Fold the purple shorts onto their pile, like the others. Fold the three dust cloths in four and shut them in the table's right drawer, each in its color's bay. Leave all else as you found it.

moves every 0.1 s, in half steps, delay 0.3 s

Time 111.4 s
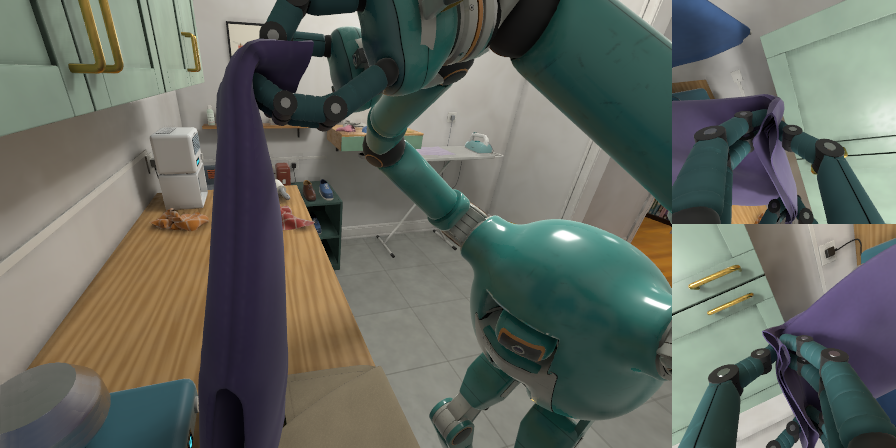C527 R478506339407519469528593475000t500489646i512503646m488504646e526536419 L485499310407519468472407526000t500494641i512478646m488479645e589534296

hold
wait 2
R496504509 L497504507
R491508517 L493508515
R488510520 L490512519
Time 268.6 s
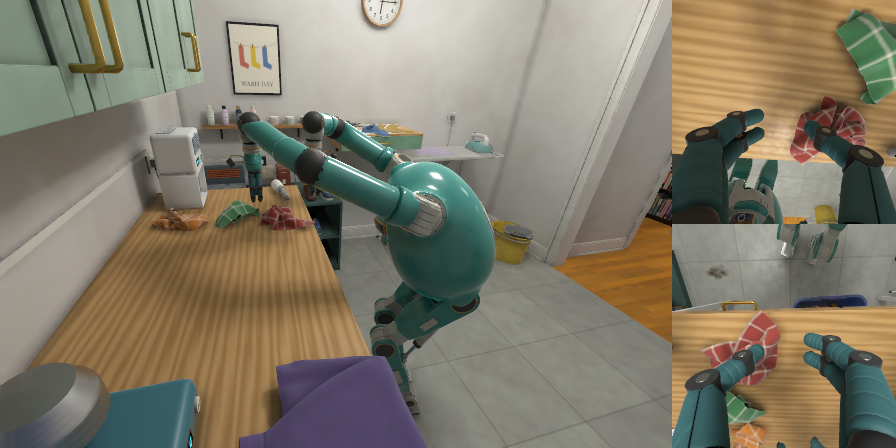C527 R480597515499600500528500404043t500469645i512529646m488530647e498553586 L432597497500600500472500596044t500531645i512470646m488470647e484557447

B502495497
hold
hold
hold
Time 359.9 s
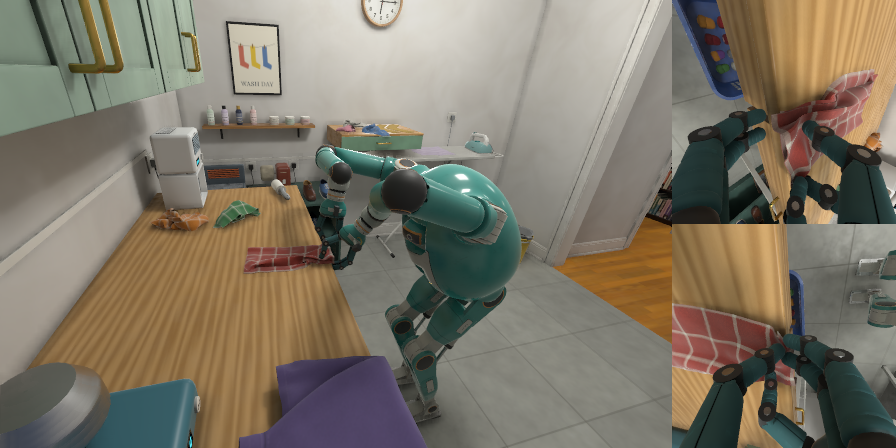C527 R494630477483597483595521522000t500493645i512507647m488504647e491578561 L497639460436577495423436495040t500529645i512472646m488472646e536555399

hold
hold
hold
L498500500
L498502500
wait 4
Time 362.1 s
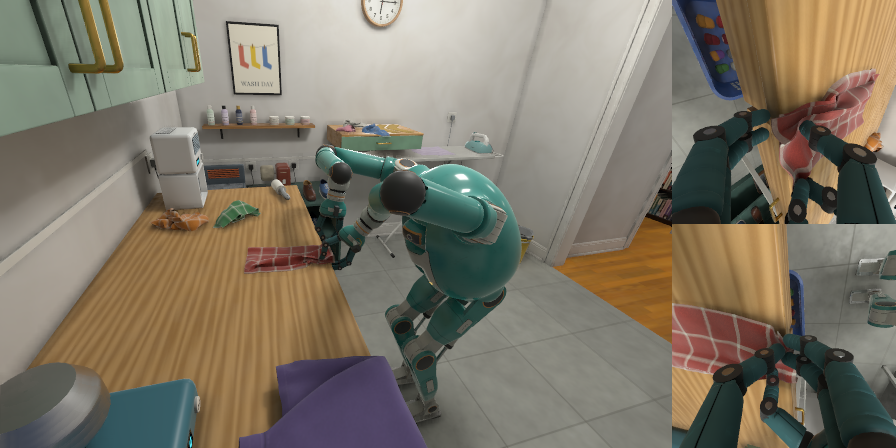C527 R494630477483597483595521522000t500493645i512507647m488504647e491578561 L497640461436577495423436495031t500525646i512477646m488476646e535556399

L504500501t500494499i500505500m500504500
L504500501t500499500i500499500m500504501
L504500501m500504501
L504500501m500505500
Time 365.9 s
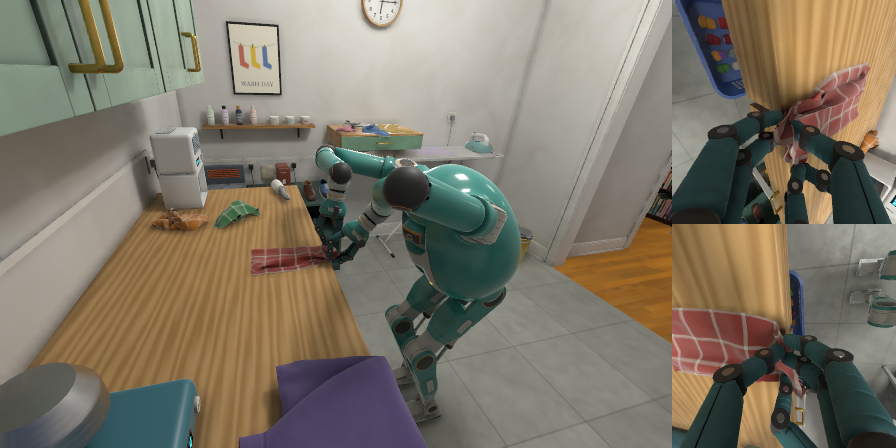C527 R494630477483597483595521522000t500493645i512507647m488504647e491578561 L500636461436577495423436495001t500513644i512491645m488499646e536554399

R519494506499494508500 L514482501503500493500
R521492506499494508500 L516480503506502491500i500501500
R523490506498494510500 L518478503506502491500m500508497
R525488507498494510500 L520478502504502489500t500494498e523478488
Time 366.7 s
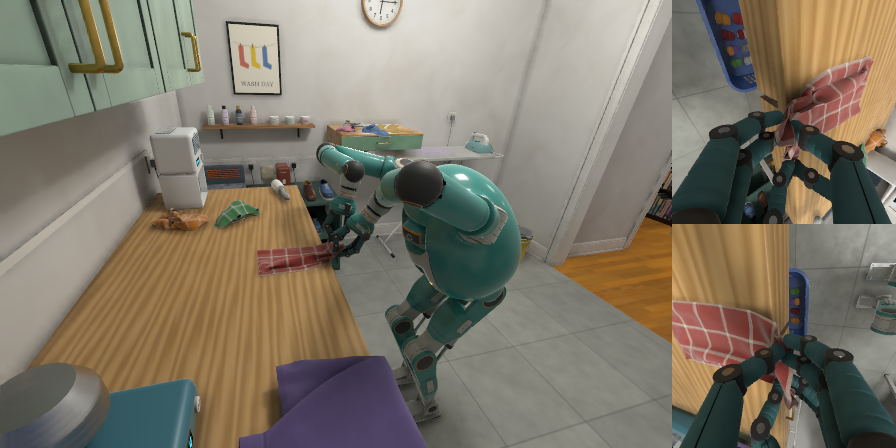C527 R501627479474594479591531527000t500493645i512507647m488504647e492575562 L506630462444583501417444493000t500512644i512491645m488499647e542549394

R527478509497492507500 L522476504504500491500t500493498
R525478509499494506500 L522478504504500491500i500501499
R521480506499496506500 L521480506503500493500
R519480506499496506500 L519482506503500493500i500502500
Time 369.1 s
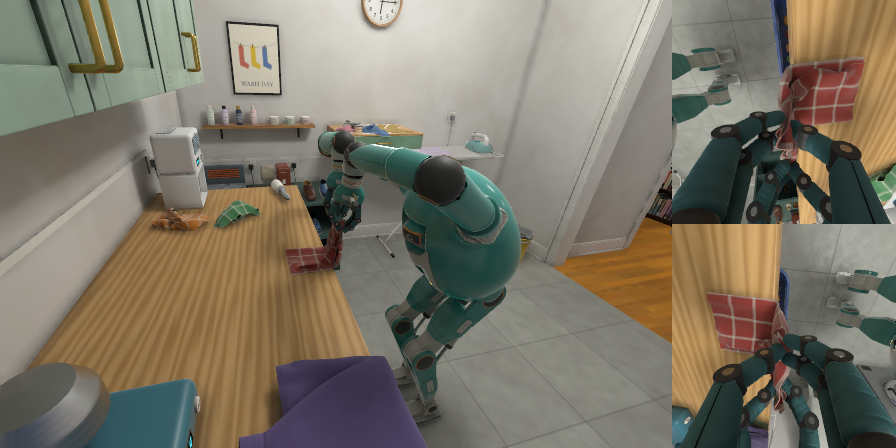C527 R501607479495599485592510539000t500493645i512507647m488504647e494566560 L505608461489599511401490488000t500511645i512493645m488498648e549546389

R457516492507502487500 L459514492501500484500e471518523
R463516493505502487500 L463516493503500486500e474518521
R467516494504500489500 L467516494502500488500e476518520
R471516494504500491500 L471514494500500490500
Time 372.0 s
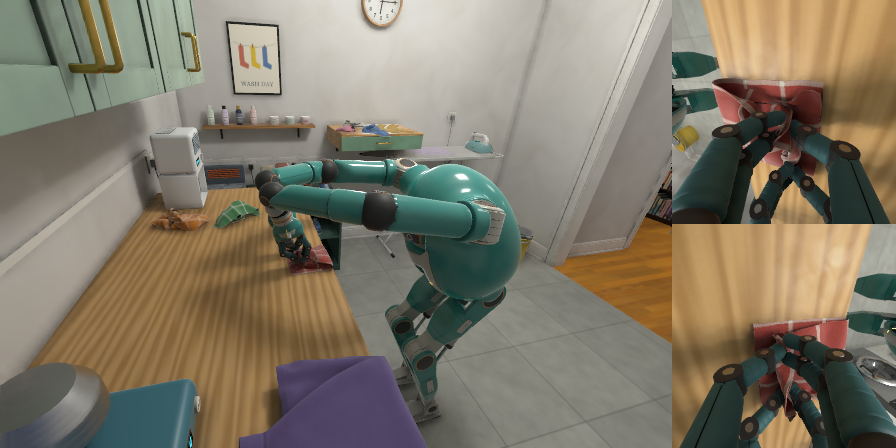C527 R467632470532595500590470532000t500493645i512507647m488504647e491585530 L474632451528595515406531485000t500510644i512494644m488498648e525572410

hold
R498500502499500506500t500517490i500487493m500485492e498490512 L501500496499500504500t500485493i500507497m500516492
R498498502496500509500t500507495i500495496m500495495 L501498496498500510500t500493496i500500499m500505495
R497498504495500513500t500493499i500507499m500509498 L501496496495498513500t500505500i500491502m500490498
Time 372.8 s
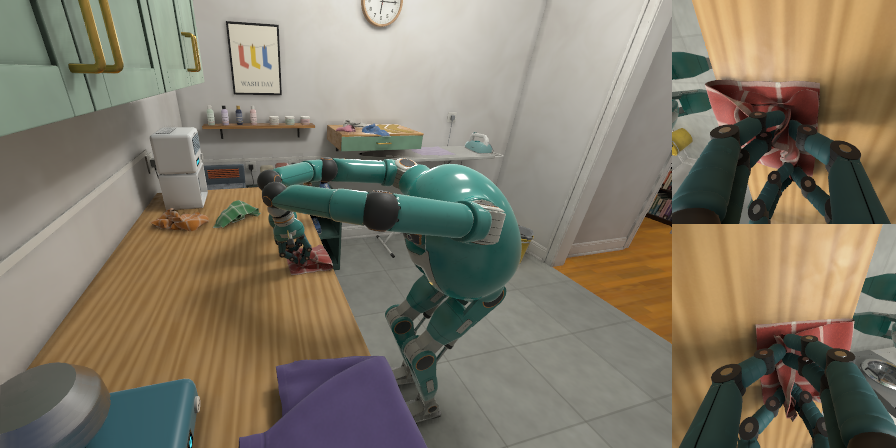C527 R466632470526596499591476533000t500492644i512509646m488506646e491584533 L474633451523596514405525484000t500510644i512492644m488495647e526570407

R496498499492500521500 L494500497498500522500
R494498499492500521500 L492500499497500524500
R493500497492500521500m500499500 L488498498496500524500
R483500495492500523500 L479498494496500524500
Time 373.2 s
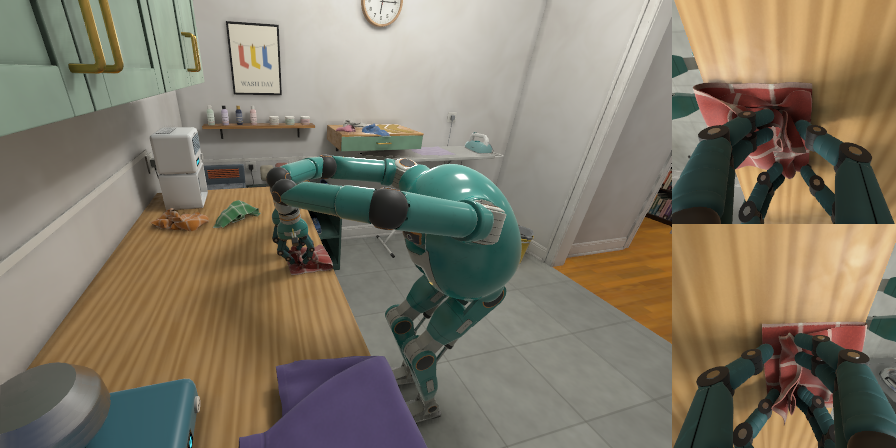C527 R465632469513599494593490534023t500479645i512519647m488520647e490583540 L473632450509599511402511483023t500521645i512481646m488481646e529567402

R473500493492500523500 L469500490496500524500e507490493
R465498491492500519500 L461498489496500520500e504488503
R463492491493500515500 L458492488497500516500e499496506
R471470492499500504500e503480486 L465470491499500506500e493496513
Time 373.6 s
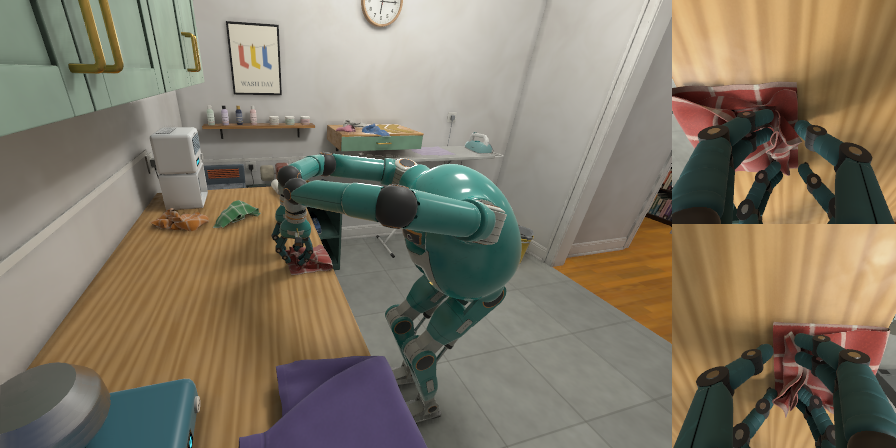C527 R462632468494599487594510534023t500479645i512519646m488519646e490582546 L468632449489599508402491483023t500521645i512480646m488481646e533563398

R482450497503500493500e505468472 L477452494501500494500
R493440503504500489500 L489444492503500486500
R502450511505500487500 L500450488503500484500
R506456513505500487500 L507456487503500486500
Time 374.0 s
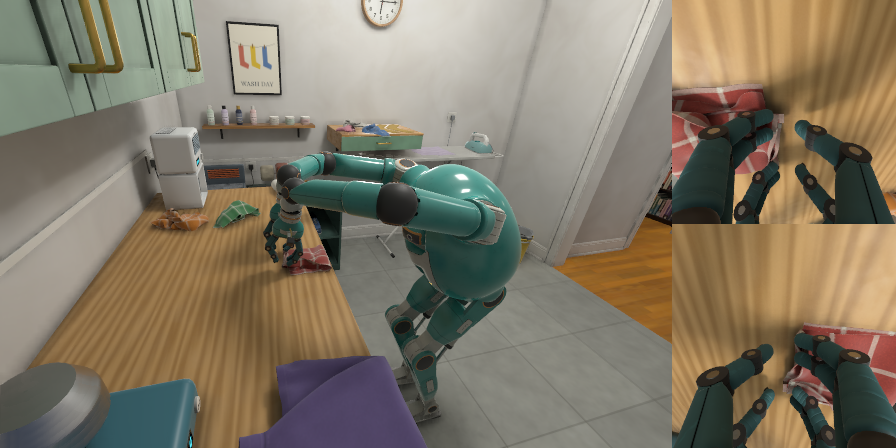C527 R455629467487598485593518533023t500479645i512519646m488519646e490580545 L461629447481598507403482484023t500521645i512480646m488481646e532562400

R509460516505500487500 L511460486503500486500
R513466519504500489500 L513464484502500488500
R513472517504500491500 L513470486502500490500
R508484512 L508482491
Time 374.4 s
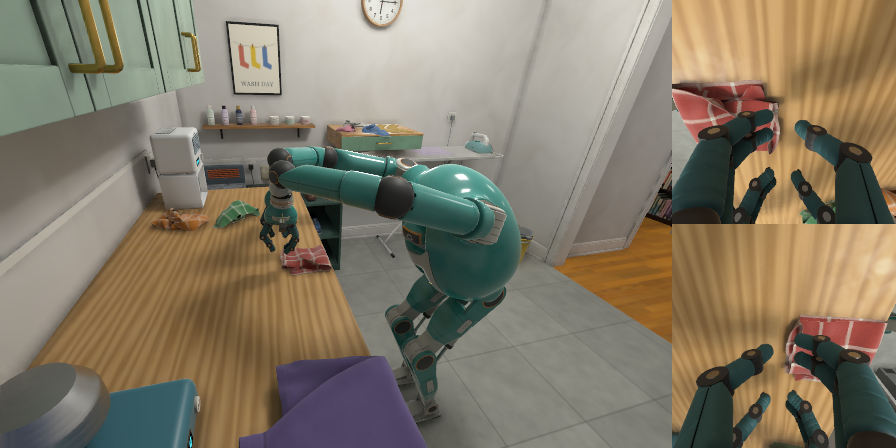C527 R455618469496599488594508534023t500479645i512519646m488519646e491575541 L460618445491599509402493483023t500521645i512480646m488481646e531560403

hold
R500500500
hold
R502500500 L502502502
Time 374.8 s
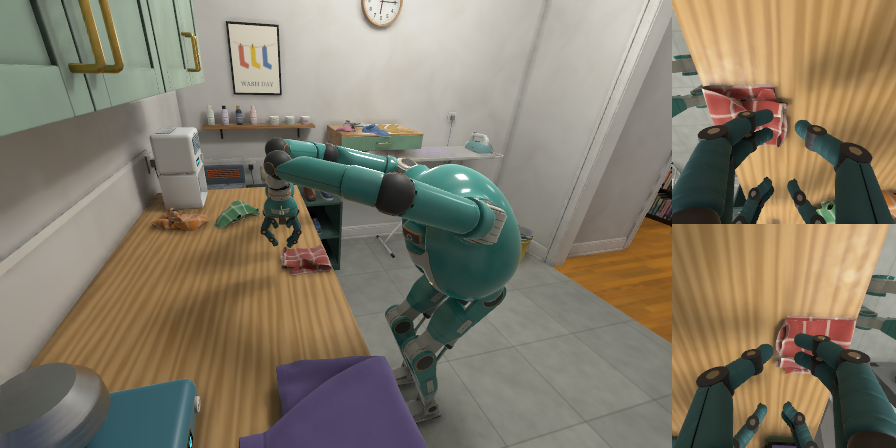C527 R458612472503599490594501534023t500479645i512519646m488519646e491572541 L463612442498599510401500483023t500521645i512480646m488481646e531559404

R506506501 L502504509
R512512500498502500500 L503508517
R516516501 L505512525502498500500
R518518503498502498500 L507516528504496501500
R520522502496502497500 L507522530
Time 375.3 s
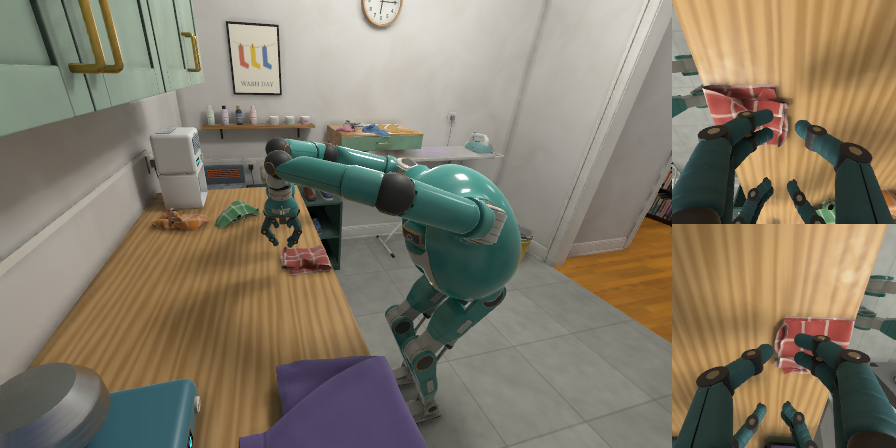C527 R459612472503599490594501534023t500479645i512519646m488519646e491572541 L463612443498599510401500483023t500521645i512480646m488481646e531559404

R522526500496502497500 L508526532504498501500
R520530502496504497500 L508528532504496501500
R518532501494504499500e497512524 L507530528504496501500
R516534501 L508534524504498499500
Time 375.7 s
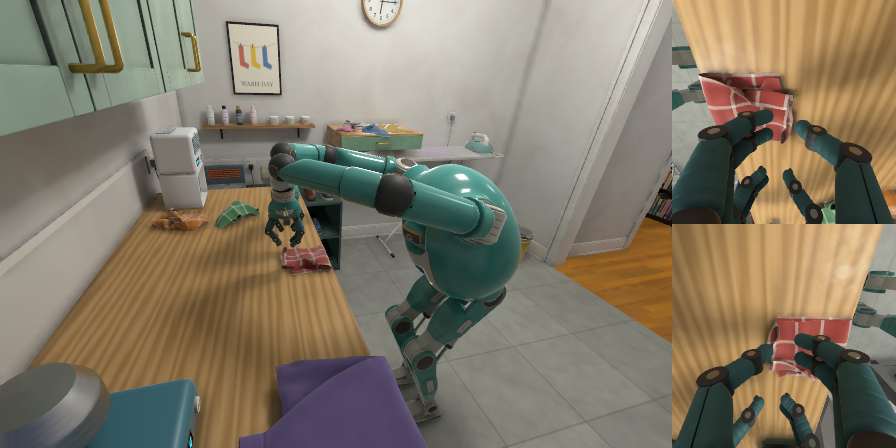C527 R462616472504599488595500532023t500479645i512519646m488519646e491575545 L464616449497599512402500481023t500521645i512480646m488481646e531560405

R513532498496502497500 L508534520506498499500
R509532498496502497500 L507534516506498501500
R509530498496502499500 L504534511504498501500
R506530499496502499500 L504532509504498501500
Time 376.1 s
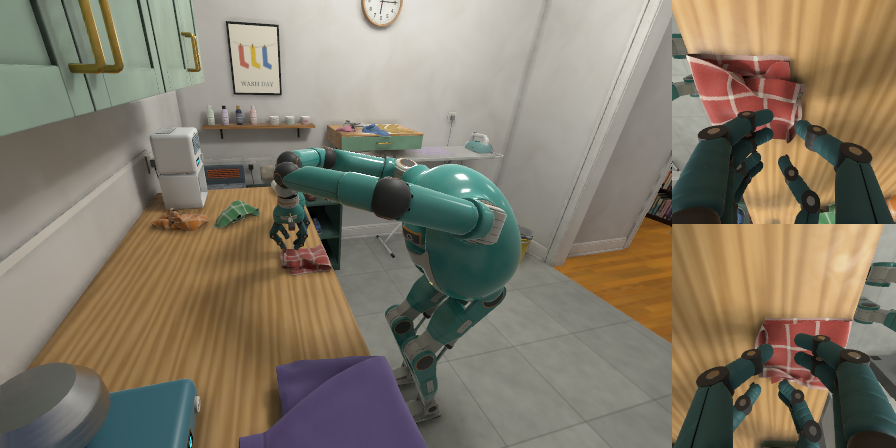C527 R467623473504599485595501530023t500479645i512519646m488519646e490578550 L466622455497599514402500479023t500521645i512480646m488481646e530562405

R504528499496500497500 L505530507504500501500
R502524498 L504526503
R500518498498500500500 L502520500502500500500
L502510500
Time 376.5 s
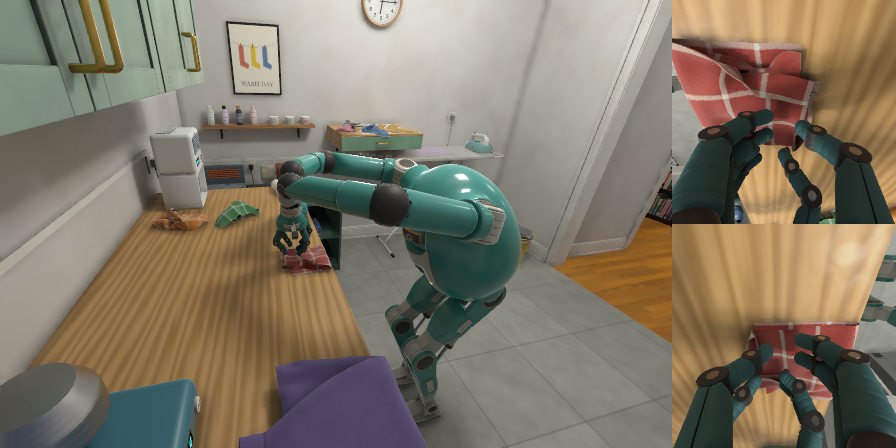C527 R469630472505598482596500529023t500479645i512519646m488519646e490582552 L467630458496598518403501478023t500521645i512480646m488481646e529565403

R500502500
L500500500
hold
hold
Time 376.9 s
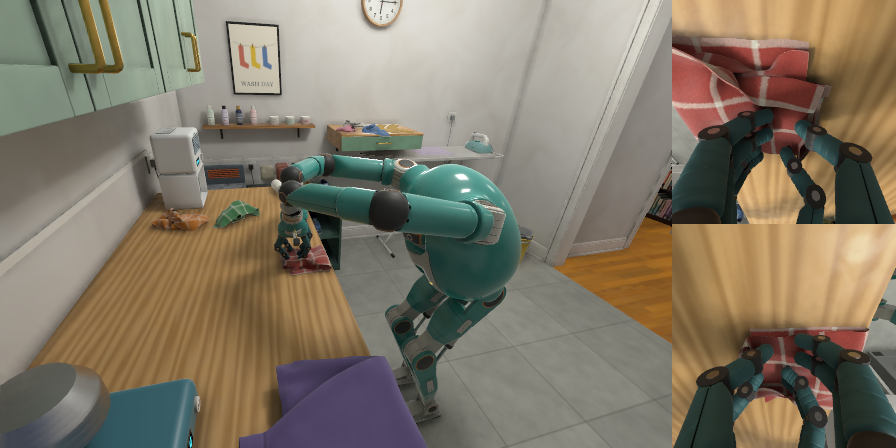C527 R469634472506598481596500529023t500479645i512519646m488519646e489585553 L468634459496598520403501478023t500521645i512480646m488481646e529568402

R502502500
hold
R500504500
hold
R500504498
hold
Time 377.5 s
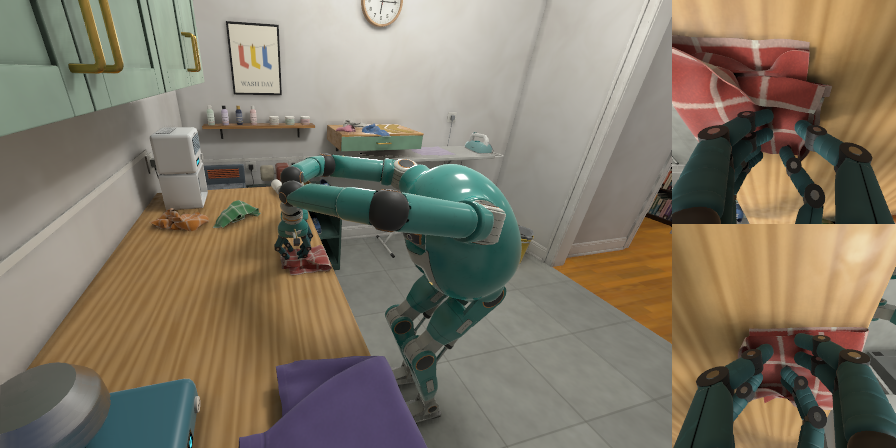C527 R469634472506598481596500529023t500479645i512519646m488519646e489585553 L468634459496598520403501478023t500521645i512480646m488481646e529568402

hold
hold
L501500492
R500502500i500500501 L505498485
L506498481
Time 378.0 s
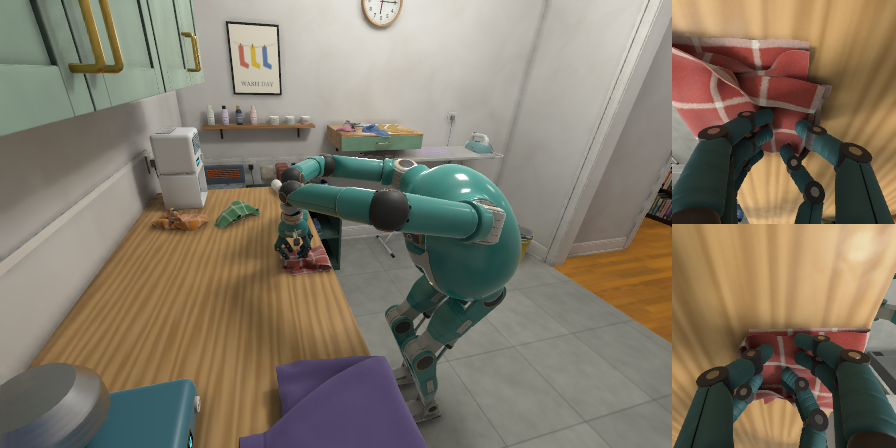C527 R469635471506598481596500529023t500480645i512519646m488519646e489585553 L468634459496598519403501478023t500521645i512480646m488481646e529568402

L506498481498500500500e508492489
L506500481e508490491
L506498479498500500500
L508498477
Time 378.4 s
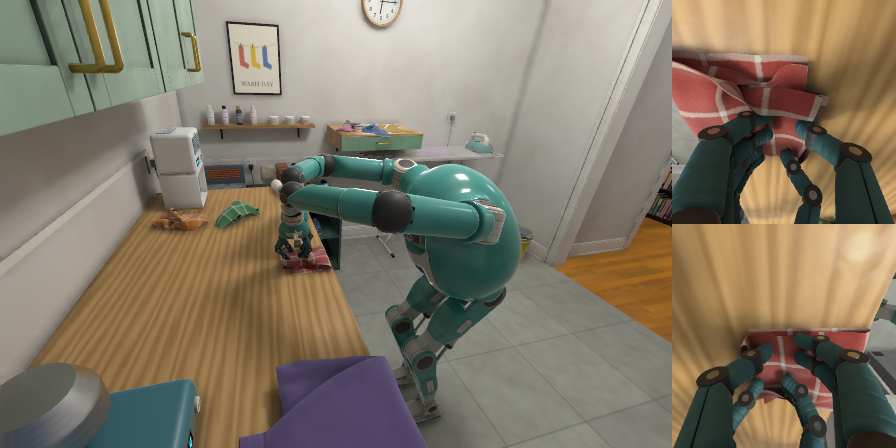C527 R469635471506598481596500529022t500480645i512519647m488519646e489585553 L469634455496598519403500478023t500521645i512480646m488481646e530567400

L506498477
L506500477498500500500
L508500477
L509500473498500500500
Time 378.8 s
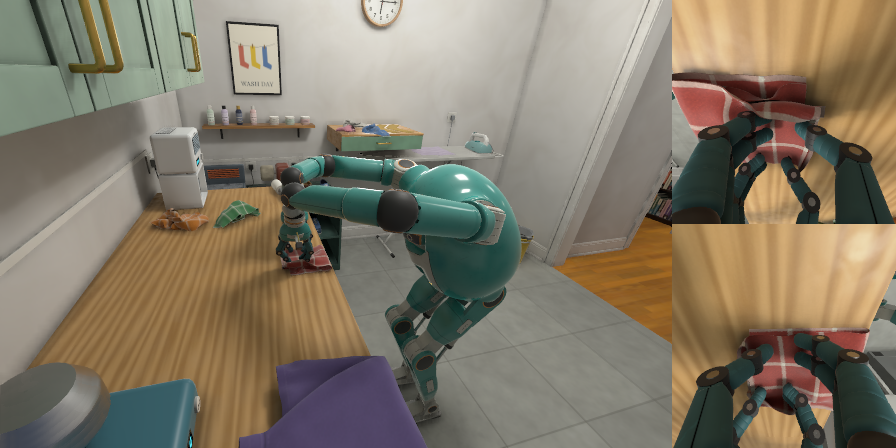C527 R469635471506598481596500529022t500480645i512519647m488519646e489585553 L471633451496598518403500478023t500521645i512480646m488481646e532566397

L509502473498500500500
L509500473498500500500i500501500
Ri500501500 L509500475498500500500
L507500473498500500500
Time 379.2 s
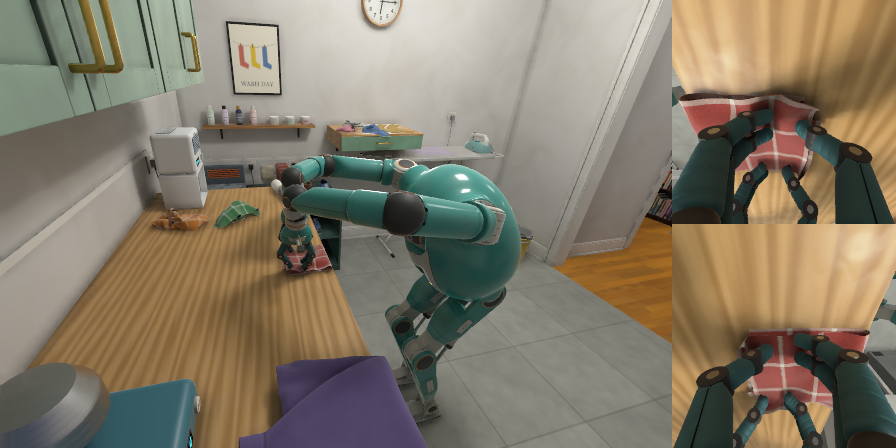C527 R469635471506598481596500529022t500480645i512519647m488519646e489585553 L472633445496598517403500478023t500521645i512480646m488481646e535565393

L507500473498500500500
L509498475498500500500
L508498477498500500500i500499500
L506496479498500500500
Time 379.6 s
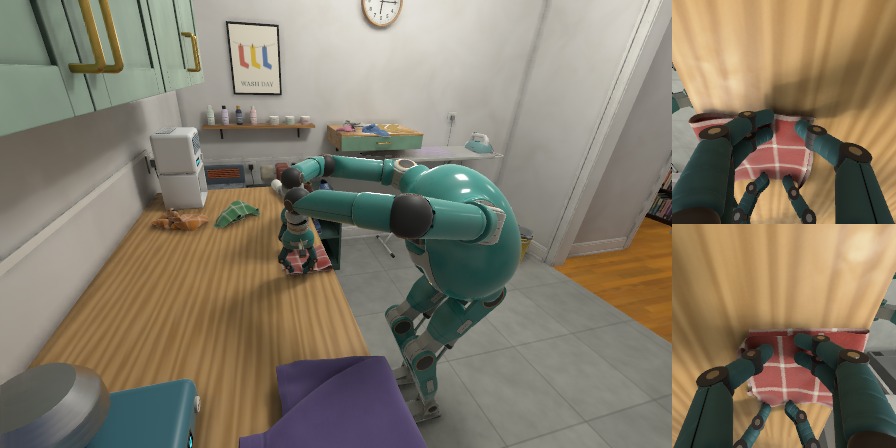C527 R469635471506598481596500529022t500480645i512519646m488519646e489585553 L474633439496599516403500478023t500521645i512481646m488481646e538565389

L506494479496500499500
L503490482
L503488484496500499500
L503484486496500499500
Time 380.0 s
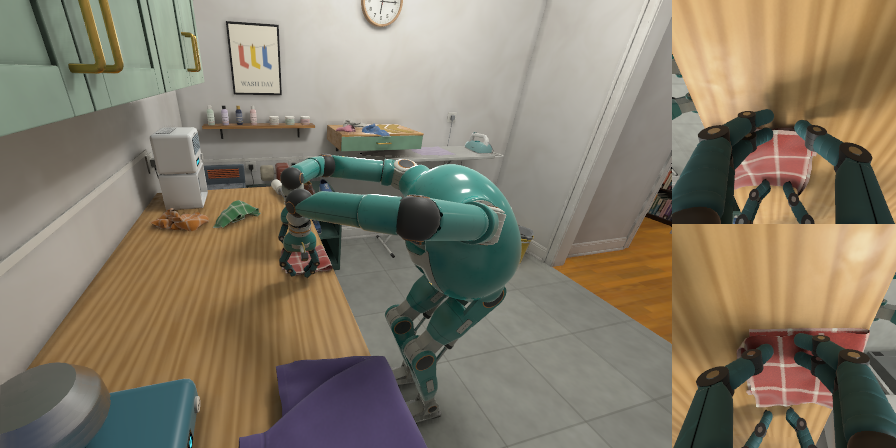C527 R469635471506598481596500529022t500480645i512519646m488519646e489585553 L476633434496599514403500478023t500521645i512481646m488481646e540565386

Ri500501501 L502482488496500499500
L502482490496500499500
L501484492496500499500
L501490496
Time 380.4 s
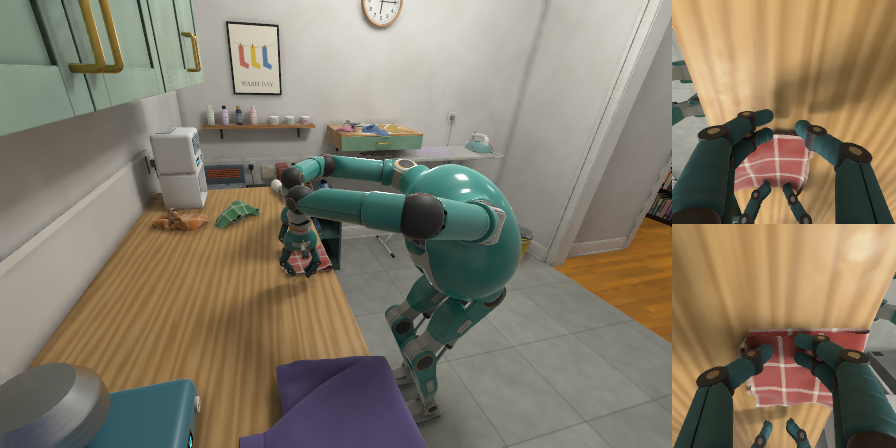C527 R469635471506598481596500529022t500480645i512519646m488519646e489585553 L477630431497599511403499478023t500521645i512480646m488481646e542563385

hold
hold
R500486498502500500500t500496500i500506500m500505500 L501486496496502497500t500505500i500495500m500495500
R500466498504498503500t500489500i500515500m500512500 L500470490494504497500t500511500i500489500m500489500
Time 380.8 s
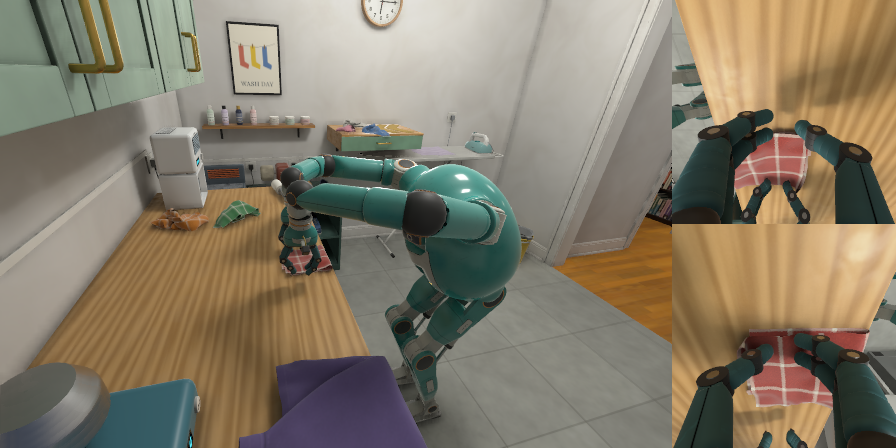C527 R469635471506598481596500529022t500480645i512519647m488519646e489585553 L477627429497600509403499478023t500521645i512480646m488481646e542562385

R501448494506498503500i500512500 L501456484492506499500
R502438490507500503500i500506500m500507500 L502452478490506498500e508470510
R507436483509504504500 L502452470490510498500e506472509
R513438474512508502500 L498454465493514497500
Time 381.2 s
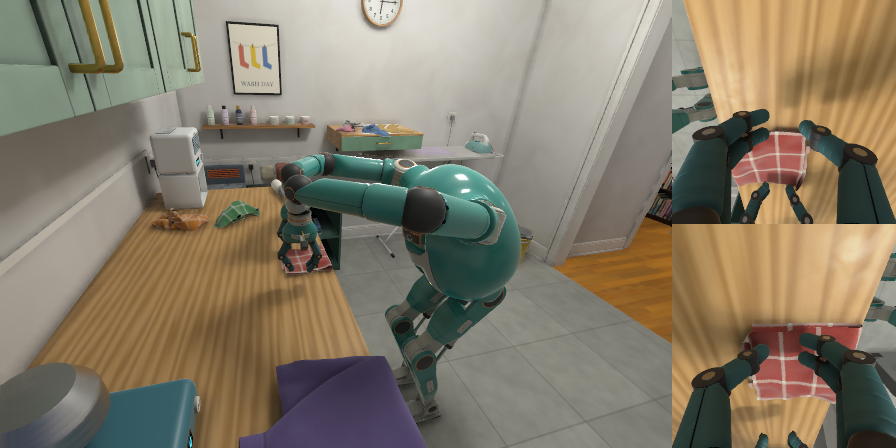C527 R469630471505598483596500529037t500473645i512528647m488526647e489584552 L477622428499600506402500480037t500528645i512474647m488474646e542560386

R521442463512508502500 L498458457496518497500
R529446455512508502500 L497462453500522500500
R534452449511510504500 L497470453500522502500
R536460448509510504500e523466435 L496476455498520500500
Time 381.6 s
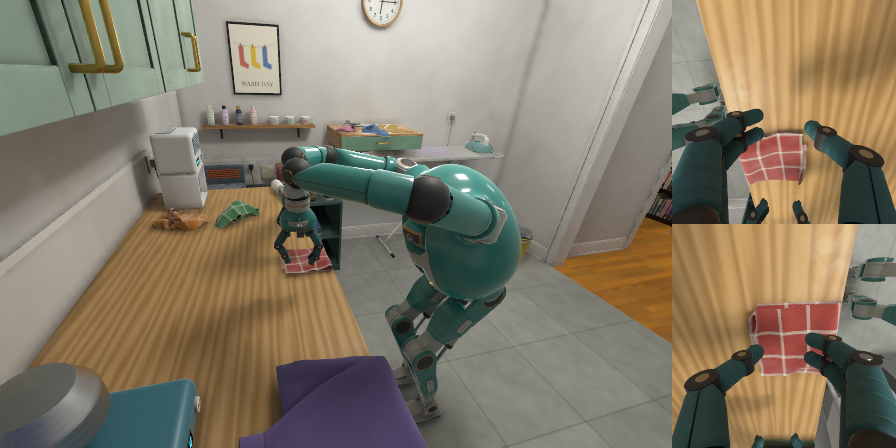C527 R471616467503599490597500526045t500469645i512531647m488530647e491575544 L477612421501600500401501489045t500532645i512470646m488470646e544555387

R533472453508506501500e523472443 L497482461498518500500
R527482462506504501500e519482453 L497490471500514500500
R516490479e511488474 L497496483
hold
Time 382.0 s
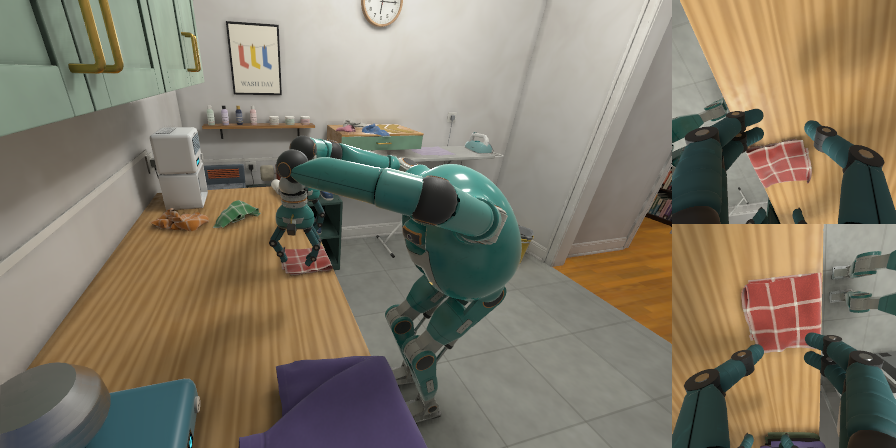C527 R479606456500600498598500519045t500469645i512531647m488530647e495567529 L477605410501600500400501505045t500532645i512470646m488470646e546555385

hold
hold
hold
B501498500
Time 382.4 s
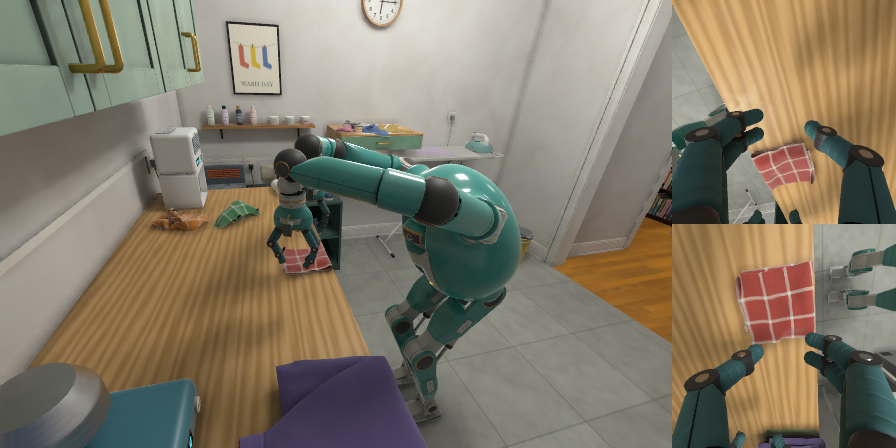C527 R481604452500600500598500518045t500469645i512531647m488530647e497564523 L476604407501600500400501509045t500532645i512470646m488470646e547555384

B502495499
B504492497
B505489496
B507485495
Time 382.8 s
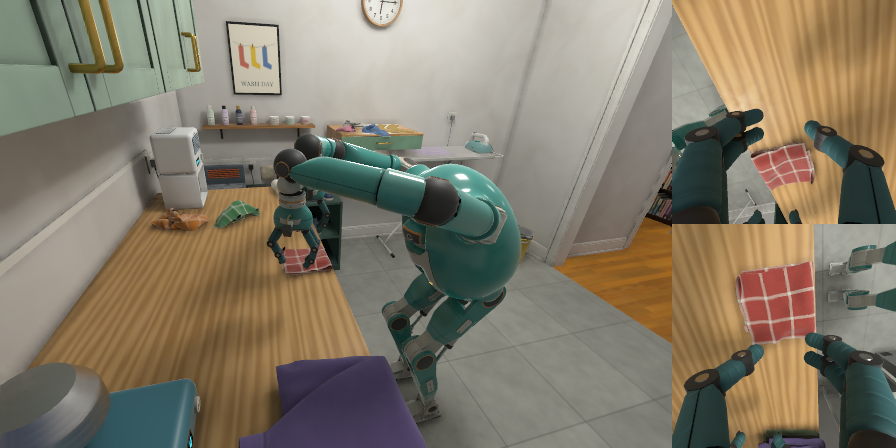C527 R481604453500600500598500518045t500469645i512531647m488530647e497564523 L476604408500600500400500509045t500532645i512470646m488470646e546555385

L500500500 B508482495
B509479494
B511476493
B512474492
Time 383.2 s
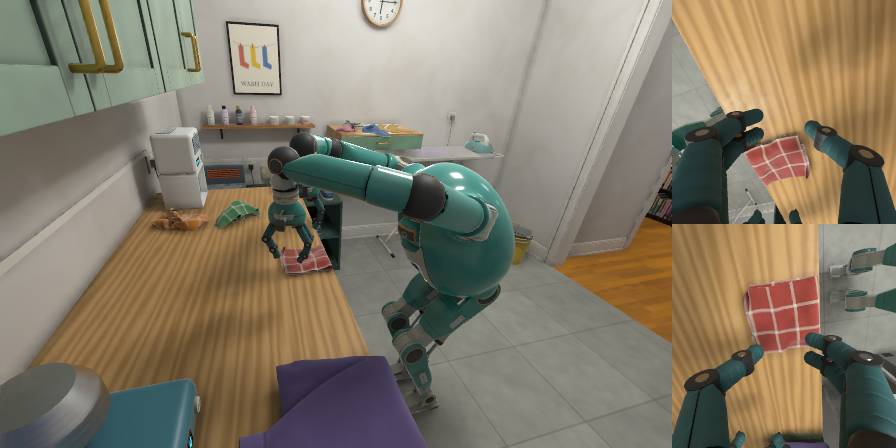C527 R476604460500600500599500517045t500469645i512531647m488530647e493564531 L470604415500600500401500511045t500532645i512470646m488470646e540555391

B513472491
B514470490
B514467490
B515465490
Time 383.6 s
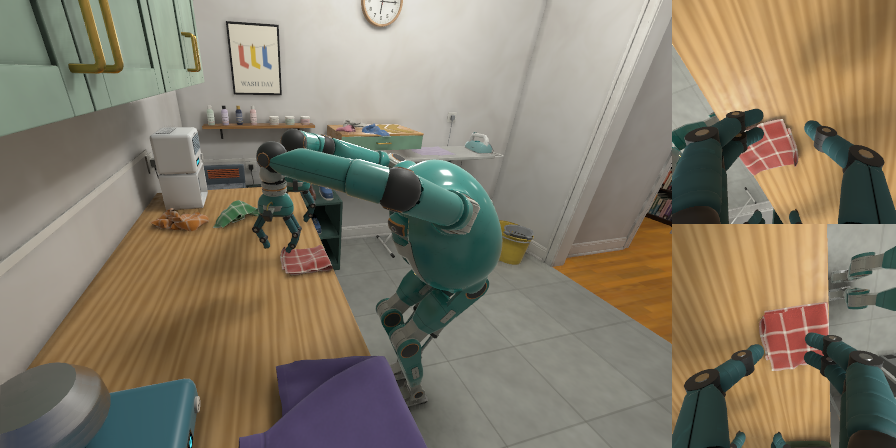C527 R468604471500600500599500514045t500469645i512531647m488530647e488564540 L462604427501600500401501513045t500532645i512470646m488470646e533555400

B516464489
B517463488
B517463488
B517462488
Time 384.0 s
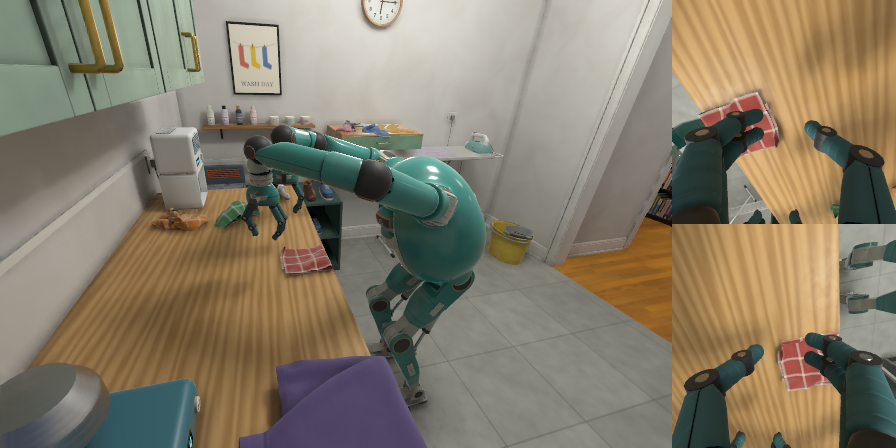C527 R458604488500600500599500511045t500469645i512531647m488530647e479564556 L450604444500600500401501516045t500532645i512470646m488470646e520555414

B517461488
B517461488
B517462489
B517463489
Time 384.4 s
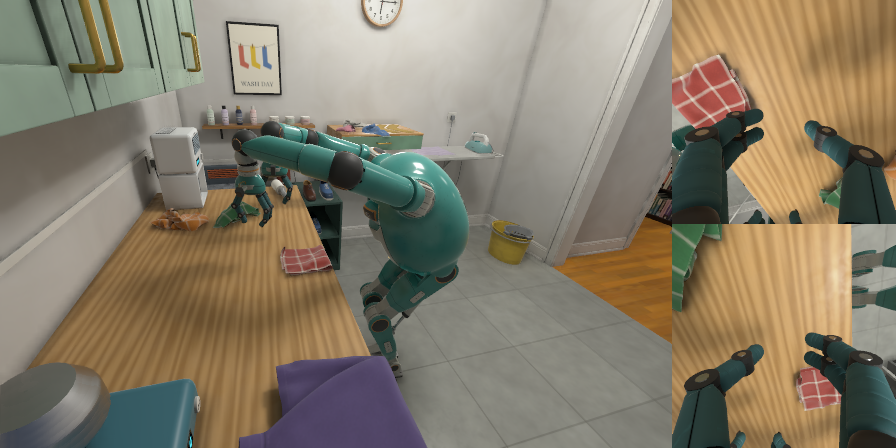C527 R446604508500600500600500508045t500469645i512531647m488530647e470564575 L436604464501600500402501519045t500532645i512470646m488470646e506555432

B516463489
B516464489
B515466489
B515468490
